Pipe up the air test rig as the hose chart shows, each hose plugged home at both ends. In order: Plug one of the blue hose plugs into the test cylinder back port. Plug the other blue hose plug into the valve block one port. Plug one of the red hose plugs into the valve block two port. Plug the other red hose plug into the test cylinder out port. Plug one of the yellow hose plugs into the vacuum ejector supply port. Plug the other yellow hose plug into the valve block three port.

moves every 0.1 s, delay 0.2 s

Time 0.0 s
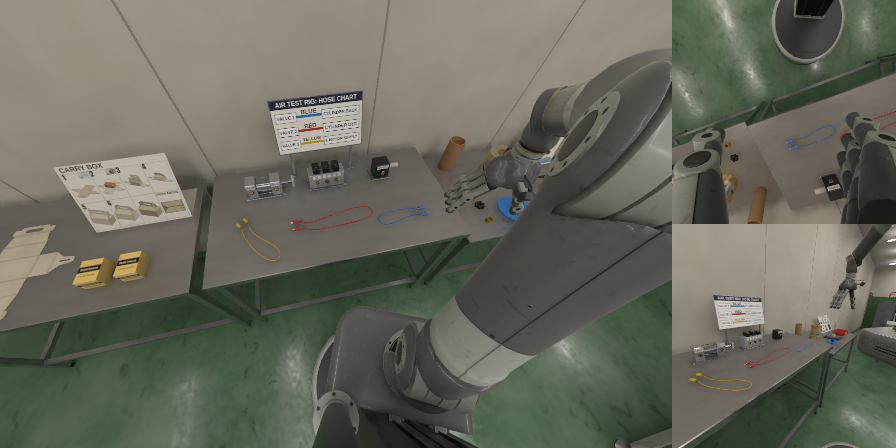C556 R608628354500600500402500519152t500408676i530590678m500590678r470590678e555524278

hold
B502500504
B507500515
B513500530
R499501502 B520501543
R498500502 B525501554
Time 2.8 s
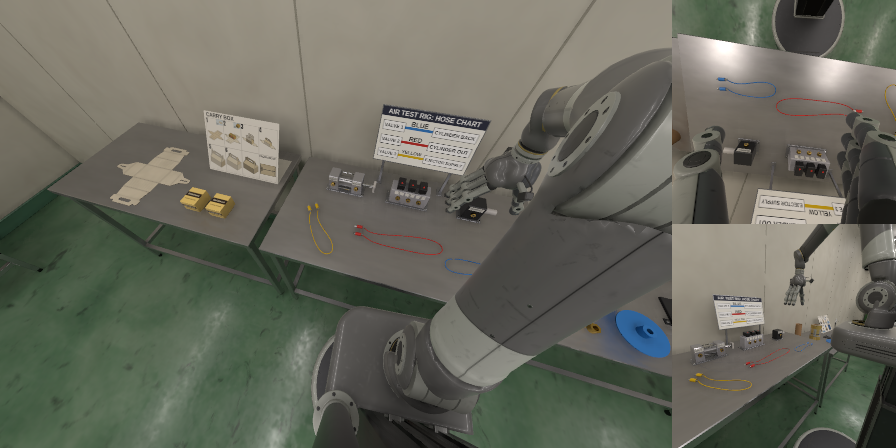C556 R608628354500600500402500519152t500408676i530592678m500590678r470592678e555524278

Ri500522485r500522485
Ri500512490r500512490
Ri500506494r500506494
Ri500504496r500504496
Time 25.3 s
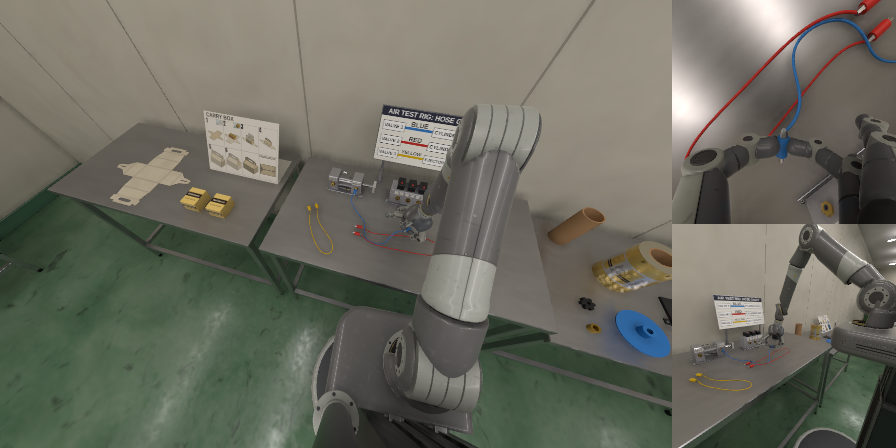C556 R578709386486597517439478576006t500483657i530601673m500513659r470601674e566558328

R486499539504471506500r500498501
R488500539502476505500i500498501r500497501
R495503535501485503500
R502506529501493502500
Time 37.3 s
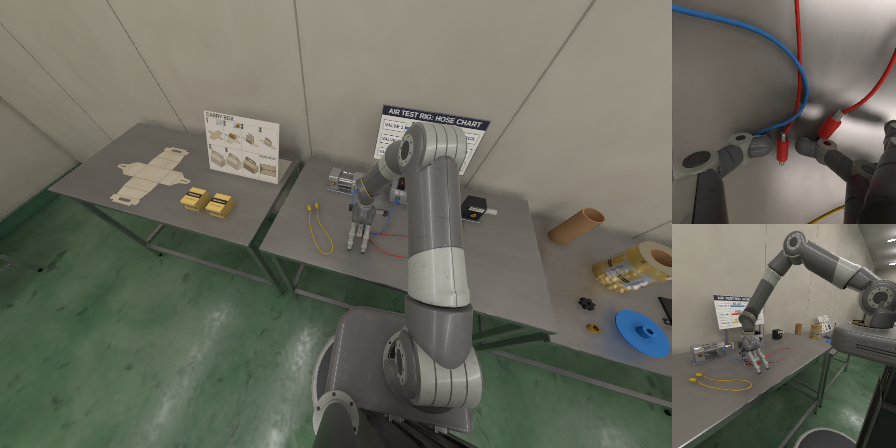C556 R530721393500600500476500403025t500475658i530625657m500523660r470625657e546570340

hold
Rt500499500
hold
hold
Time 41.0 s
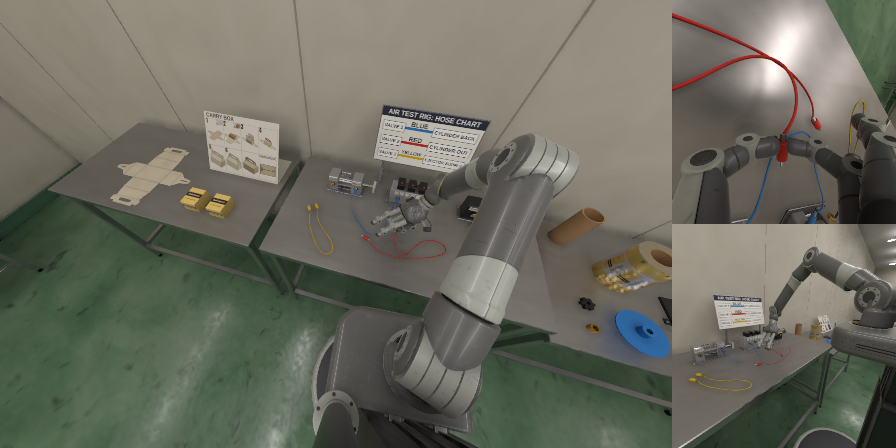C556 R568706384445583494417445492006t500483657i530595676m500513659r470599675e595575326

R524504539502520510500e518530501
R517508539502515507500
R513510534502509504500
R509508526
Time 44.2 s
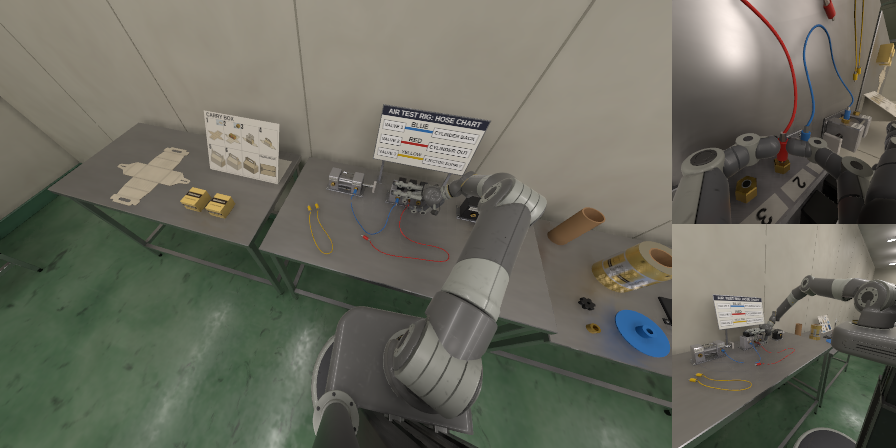C556 R585710418432571519432429521006t500483657i530626655m500512659r470626655e602602332

R503498512
hold
R503498508
hold
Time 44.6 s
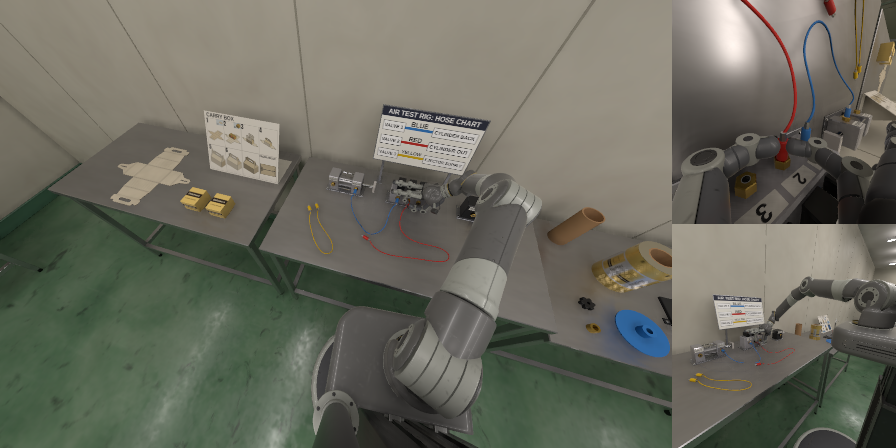C556 R586709420432571519432430521006t500483657i530626655m500512659r470626655e601604333

hold
R501499503
R500500498
R500500498
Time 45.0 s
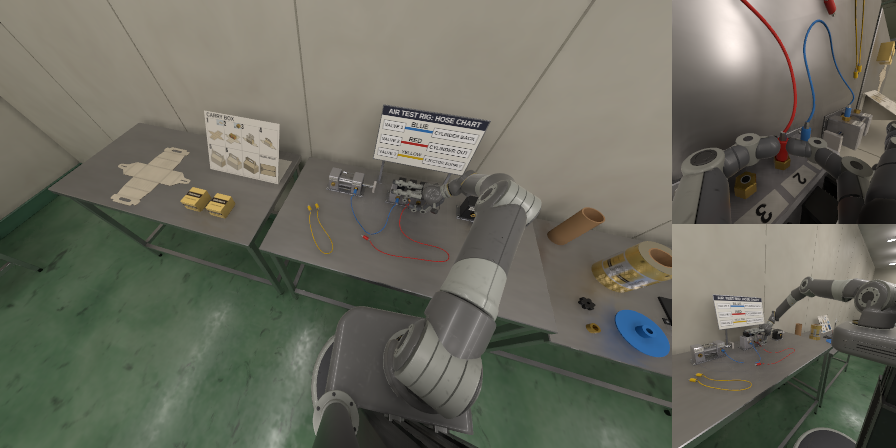C556 R586709420432571519432430521006t500483657i530626655m500512659r470626655e601603333

hold
hold
hold
Rt500514492m500477485
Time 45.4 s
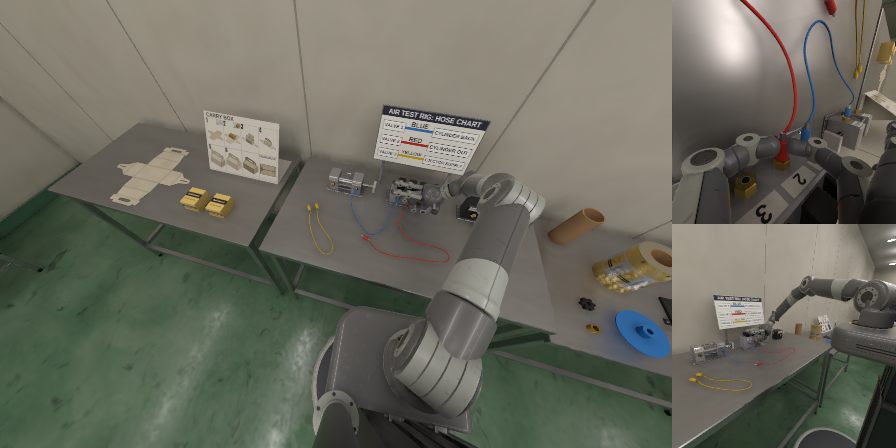C556 R586709419432571519432429520006t500483657i530626655m500512659r470626655e602602332

Rt500505498m500491496
Rt500499500m500500501
Rt500498500m500501500
Rt500497499m500502499
Rt500496499m500503499
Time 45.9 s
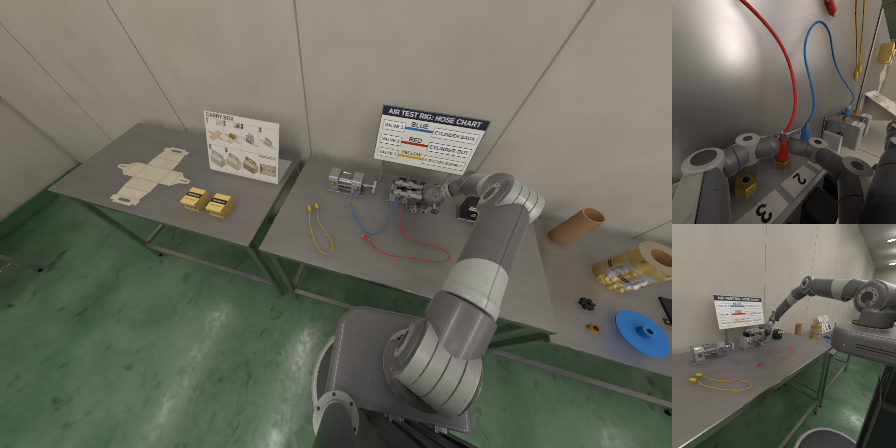C556 R586709419432571519432430520008t500482658i530626655m500514660r470626655e601602332

Rt500491500i500499501m500510500r500499501
Rt500494501m500511500
Rm500507501
Rm500502500r500499501
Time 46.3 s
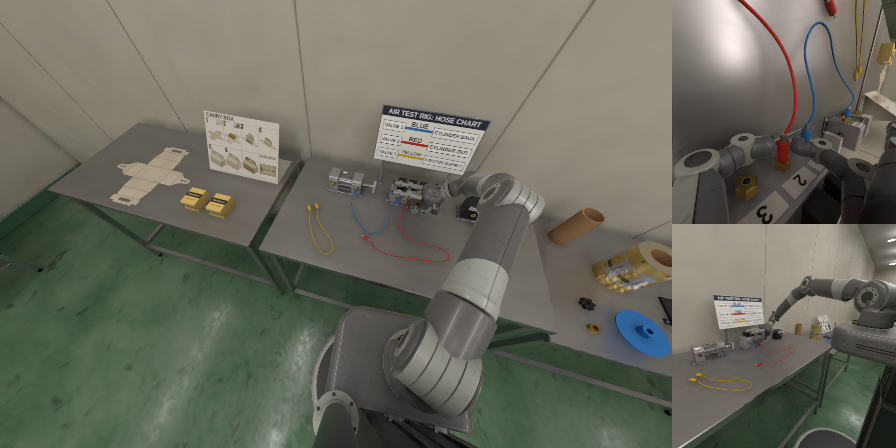C556 R586710419432571519432430520024t500475657i530626656m500522660r470626656e602602332

R500499499m500499500
R503496498
R505491496500499500500
R504482493499497499500
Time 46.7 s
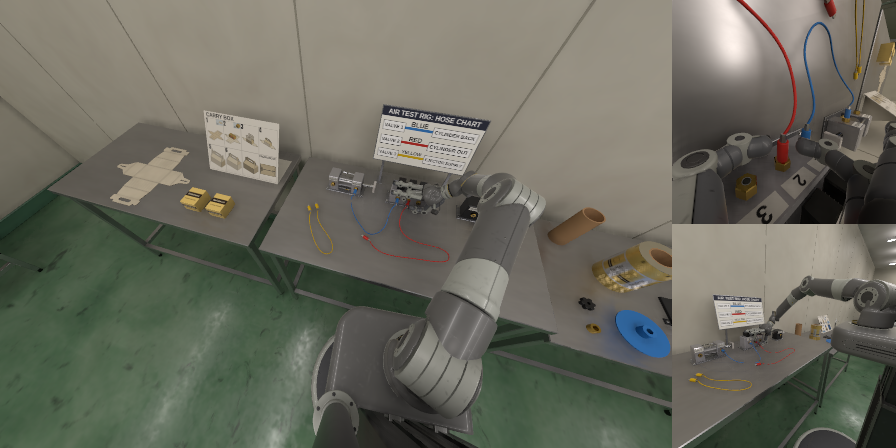C556 R586709418432571519432429520027t500474658i530625656m500524660r470625657e602602331

R499474490499494496500
R488473485499486491500
R477479480498479487500
R470490478498475484500
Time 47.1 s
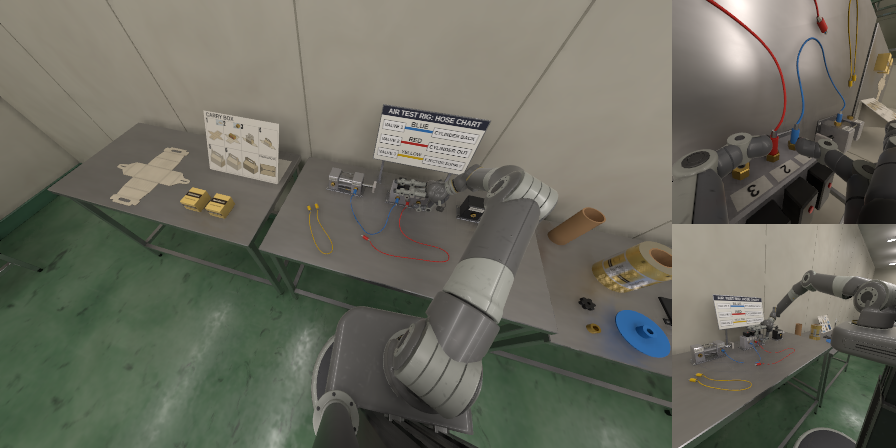C556 R585699413436576511425435513027t500474658i530625656m500524660r470625657e599591331

R466500477500473482500
R464504477502472482500e455468508
R464505477503472482500
R464506476505472482500
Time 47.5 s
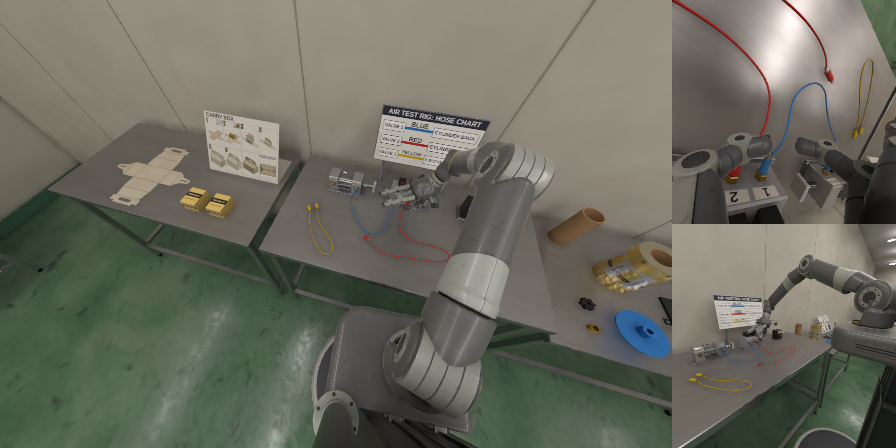C556 R572698403457590491413456480027t500474658i530625656m500524660r470625657e583575333

R464507475507473483500
R463508474509474485500
R462508473510475487500
R462508473509479489500
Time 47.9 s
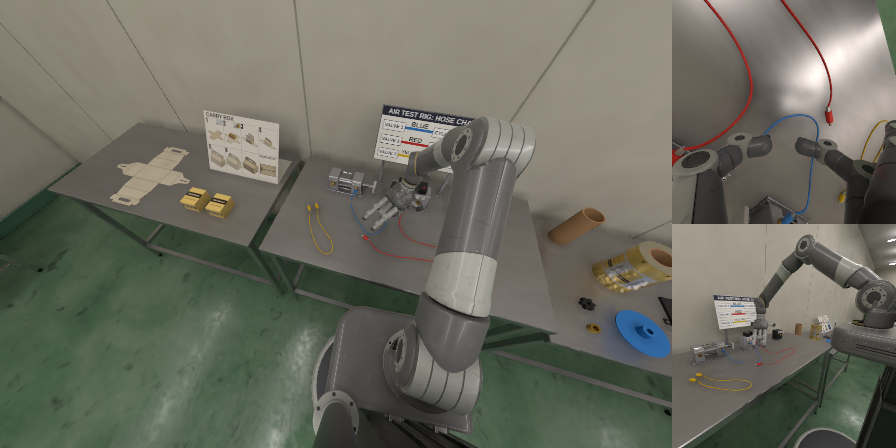C556 R556701392485598490421482441027t500474658i530625656m500524660r470625657e565561331

R464507474507484492500
R470507478504490496500
R477506483502495498500
R485504488
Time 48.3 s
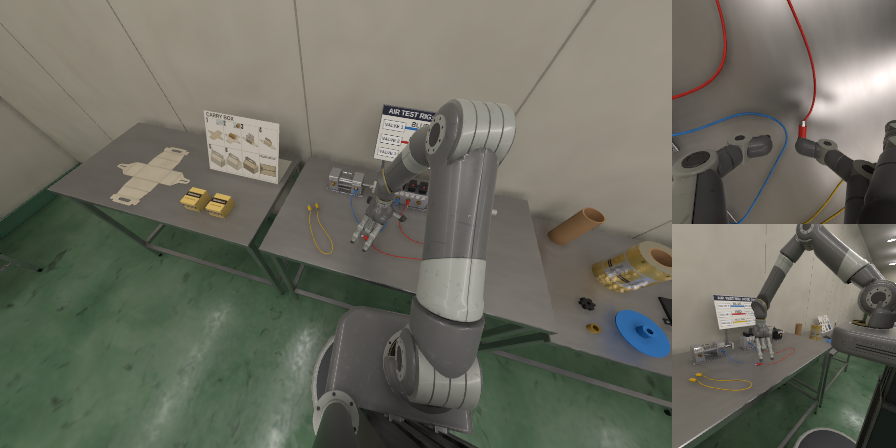C556 R542705381499600499438499422027t500474658i530625656m500524660r470625657e550554328

R491501493
R496500497
R498501499
R499501499
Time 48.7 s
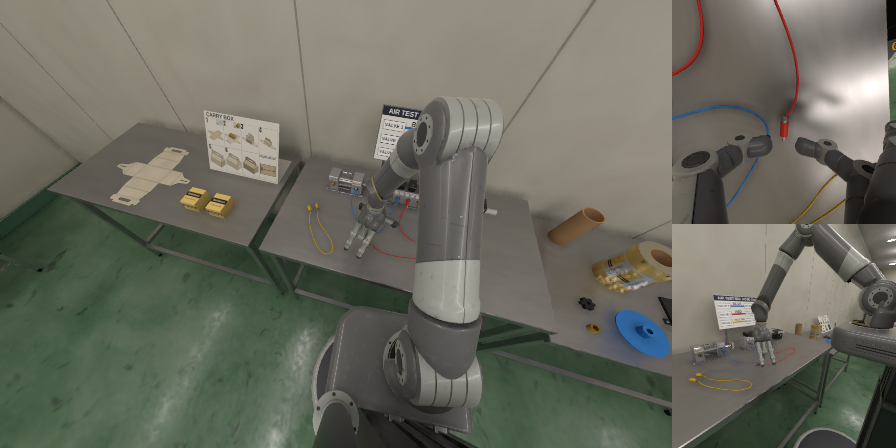C556 R537706378500600500439500421027t500474658i530625656m500524660r470625657e546553327

hold
hold
hold
R500504500
R500509500
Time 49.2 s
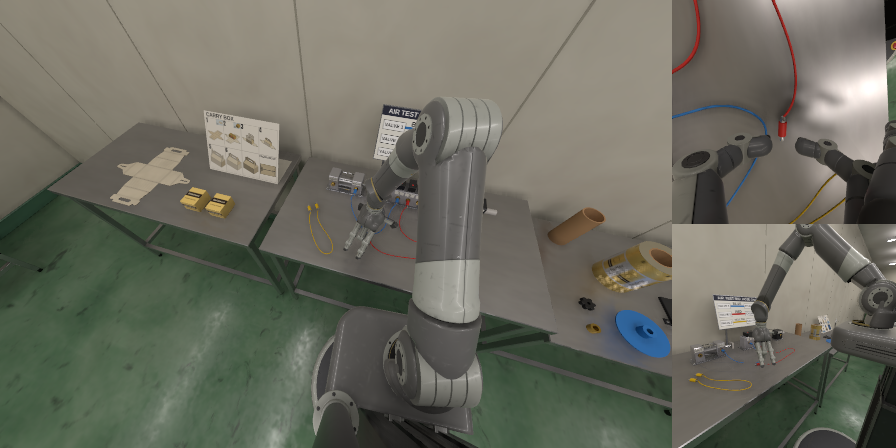C556 R536706377500600500439500421027t500474658i530625656m500524660r470625657e546553327

R500515500
R500519500
R500520499
R500519500
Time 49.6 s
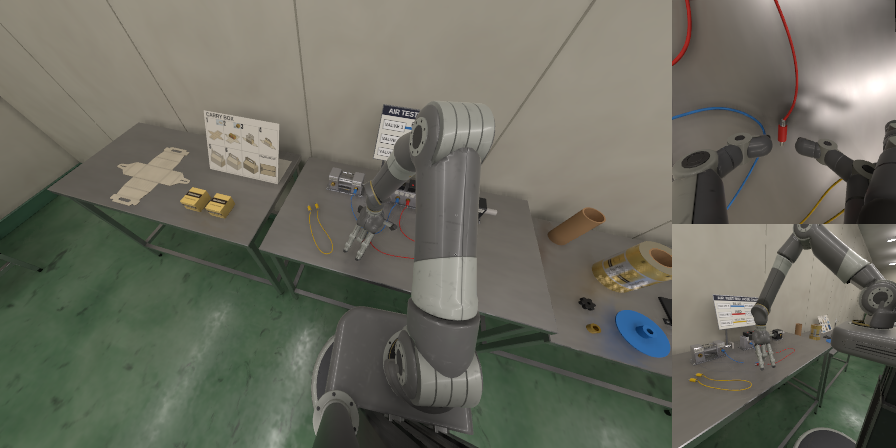C556 R536712377500600499439499421027t500474658i530625656m500524660r470625657e546557331

R500516500
R500512500
R500508500
R500505499
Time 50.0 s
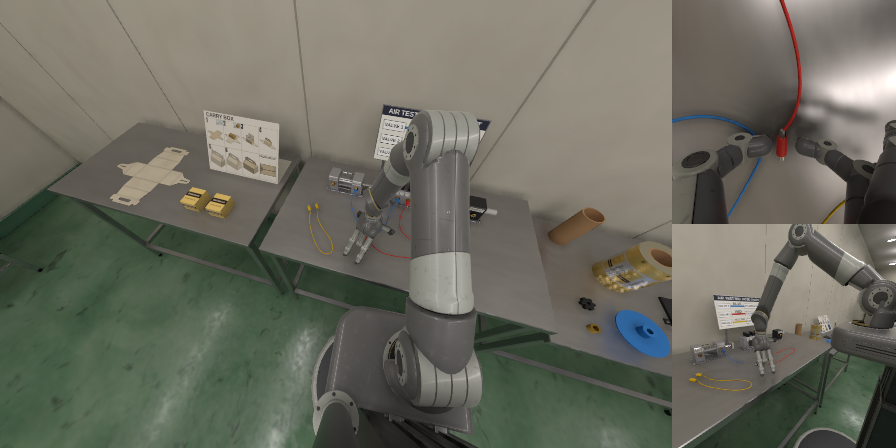C556 R536720377500600500439500421027t500474658i530625656m500524660r470625657e545562334

hold
R500501499t500501500
hold
hold
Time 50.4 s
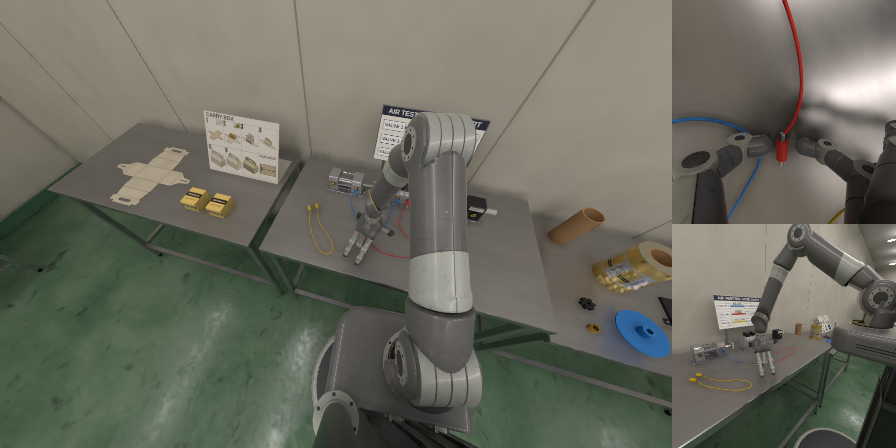C556 R536721378500600500439500421026t500474658i530625656m500524660r470625657e545563335

Rt500505500m500495500
hold
Rm500495500
Rt500503500m500495500
Rt500503500m500495500
Rt500503500m500495500
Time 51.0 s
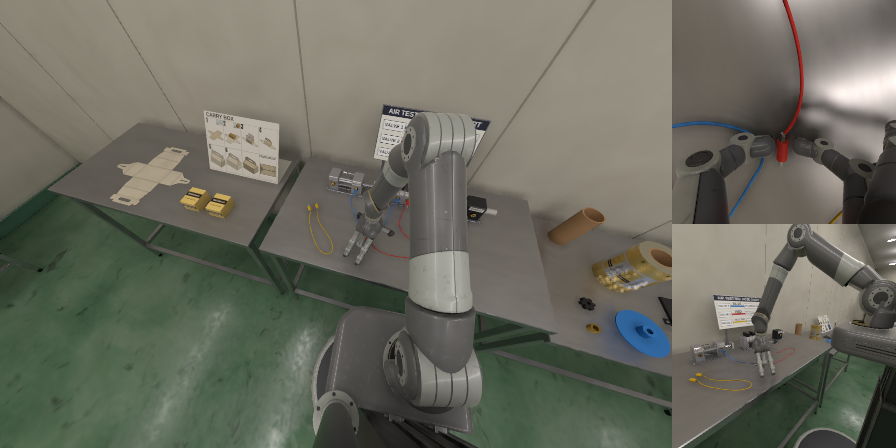C556 R536721378500600500439500421018t500478658i530625656m500519660r470625657e545563335

Rt500504500m500495500
Rt500504500m500499500
Rt500507496i500496503m500489494r500498502
Rt500514492i500493506m500477486r500495505
